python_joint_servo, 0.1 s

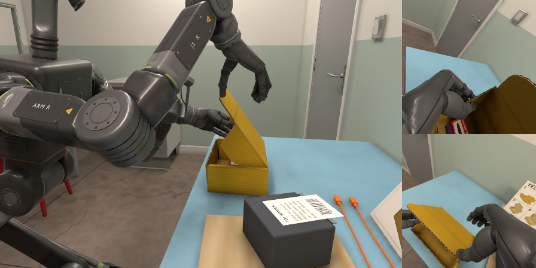R joints 94 25 -44 88 69 -97 48, 573 -80 256, -13 32 -94, 98 19 -7, 66, tips 15 6 125, 21 87 126, 4 88 125, -12 88 121, -27 90 109. L joints 41 12 -38 120 -27 -92 129, 584 108 119, 87 -37 -32, -35 -93 12, 0, tips 16 -35 124, 21 -49 125, 2 -49 124, -13 -48 121, -27 -48 109. Torso joints 182. Base. Camera 508 -766 356, -4 96 -29, 100 4 0
right.servo_j([1.636, 0.442, -0.765, 1.537, 1.205, -1.696, 0.834])
right.gripper.move(0.066)
right.move_thumb(0.015, 0.006, 0.125)
right.move_index(0.021, 0.087, 0.126)
right.move_middle(0.004, 0.088, 0.125)
right.move_ring(-0.012, 0.088, 0.121)
right.move_little(-0.027, 0.090, 0.109)
left.servo_j([0.717, 0.202, -0.671, 2.093, -0.477, -1.610, 2.259])
left.gripper.move(0.000)
left.move_thumb(0.016, -0.035, 0.124)
left.move_index(0.021, -0.049, 0.125)
left.move_middle(0.002, -0.049, 0.124)
left.move_ring(-0.013, -0.048, 0.121)
left.move_little(-0.027, -0.048, 0.109)
torso.move(0.182)
base.move(0.000, 0.000, 0.000)

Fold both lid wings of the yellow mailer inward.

right.servo_j([1.767, 0.258, -0.886, 1.326, 1.134, -1.793, 0.867])
right.move_ring(-0.012, 0.088, 0.122)
right.move_little(-0.027, 0.091, 0.109)
left.servo_j([0.716, 0.202, -0.670, 2.091, -0.473, -1.608, 2.261])
left.move_thumb(0.014, -0.051, 0.119)
left.move_index(0.021, -0.046, 0.124)
left.move_middle(0.005, -0.043, 0.121)
left.move_ring(-0.013, -0.046, 0.121)
left.move_little(-0.027, -0.049, 0.109)
